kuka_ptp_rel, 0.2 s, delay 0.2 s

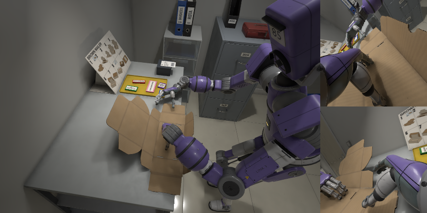R joints 40 32 -7 79 110 -52 -18, 547 -182 47, 5 91 -40, 97 6 24, 86, tips 15 -4 125, 21 98 126, 4 97 125, -13 98 122. L joints 61 23 -33 92 63 -79 -55, 514 49 15, 15 -2 -99, -5 100 -3, 96, tips 15 13 122, 21 -101 125, 4 -105 125, -13 -107 122. Torso joints 422. Base. Camera 519 595 805, 6 -70 -71, -99 -12 4

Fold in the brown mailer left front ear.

R: PTP_REL {A1 1.08, A2 -3.09, A3 -3.25, A4 0.08, A5 -1.32, A6 4.54, A7 -0.36}
R: GRIP(86.2)
L: PTP_REL {A1 -0.03, A2 0.03, A3 0.01, A4 0.11, A5 -0.01, A6 -0.01, A7 0.05}
L: GRIP(86.7)
